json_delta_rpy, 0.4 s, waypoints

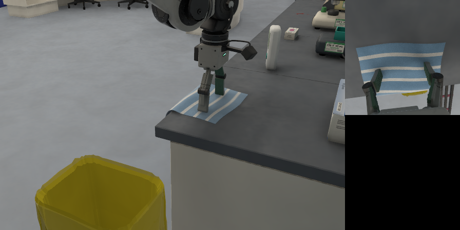R 738 -345 907, 0 0 -100, -100 -4 0, 100. Base. Camera -10 -663 1295, 76 45 -47, 50 -87 -1

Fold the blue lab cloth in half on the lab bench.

{"arm": {"position": {"x": 0.4, "y": 0.6, "z": -2.0}, "rotation": {"roll": 0.2, "pitch": -0.4, "yaw": 0.0}}}
